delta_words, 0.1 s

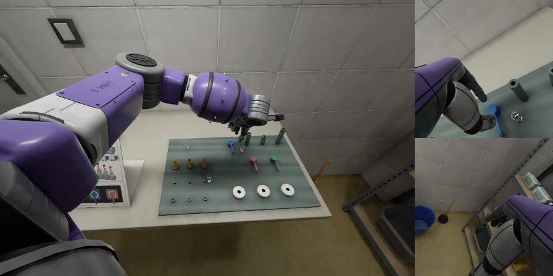R 541 147 -28, 0 100 0, 60 0 80, 96, tips 15 -12 123, 21 106 124, 4 106 125, -13 107 122. L 123 455 459, -1 100 -1, 18 -1 -98, 14, tips 15 -27 124, 15 -67 125, 6 -43 75, -10 -40 66. Base. Head 37 46. Camera 555, 0 72 70, 100 0 0

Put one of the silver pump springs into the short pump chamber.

R right 0 tipaway 0 L right 24 down 3 near 4 tipaway 1 cw 1 tipright 1t500500500i499500500m500500499r500500500 B500500500
